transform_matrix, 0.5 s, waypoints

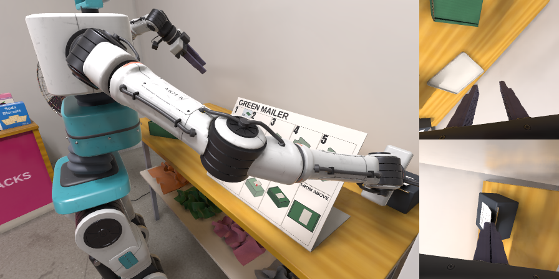R 683 -523 885, 84 22 -49, -50 -4 -87, 0. L 484 189 1119, 71 0 -70, 40 82 41, 46. Base. Camera 9 -764 1264, 42 80 -42, 88 -48 -3
right matrix: 0.212 -0.497 0.842 0.683 -0.974 -0.039 0.223 -0.523 -0.078 -0.867 -0.492 0.885; gripper: 0.000
left matrix: -0.576 0.403 0.711 0.484 0.575 0.818 0.003 0.189 -0.581 0.410 -0.703 1.119; gripper: 0.046
base: 0.000 0.000 0.000

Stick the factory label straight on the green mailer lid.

right matrix: 0.213 -0.501 0.839 0.682 -0.974 -0.040 0.223 -0.524 -0.078 -0.865 -0.496 0.957
left matrix: -0.576 0.403 0.711 0.484 0.575 0.818 0.002 0.189 -0.581 0.410 -0.703 1.119
